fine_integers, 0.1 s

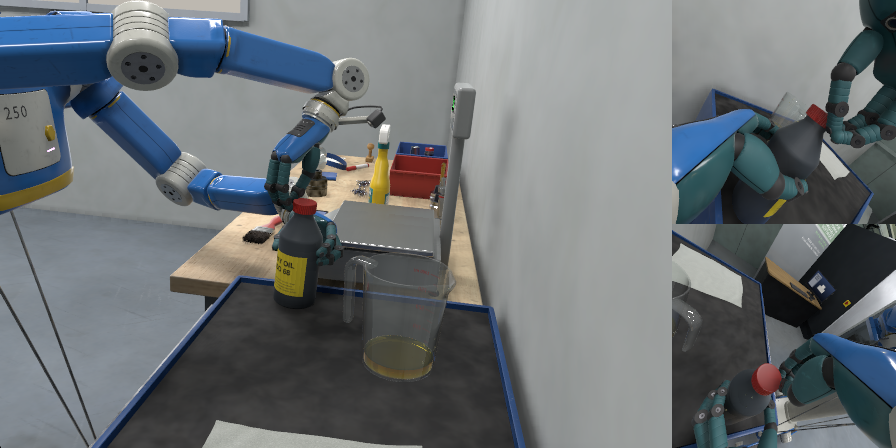R 613 -45 174, -2 -1 -100, -63 -78 2, 0, tips 12 49 119, 20 58 124, 4 55 124. L 626 -49 96, -22 -96 -19, -97 22 2, 63, tips 15 -10 124, 22 -88 126, 5 -89 125. Camera 784 -952 433, -10 95 -30, 99 13 6
61283,-4486,17420,29476,-10442,-181,0,1164,4935,11881,2021,5841,12369,392,5507,12383,62600,-4930,9561,11793,-14470,9397,6326,1527,-1004,12419,2151,-8790,12551,469,-8870,12489

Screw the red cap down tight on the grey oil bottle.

61765,-4685,17478,29571,-10386,-89,0,1665,4986,11830,2072,5492,12171,440,5760,12333,62297,-5038,9522,11673,-14641,9518,4819,979,-3992,11828,2079,-6246,12276,504,-7447,12304
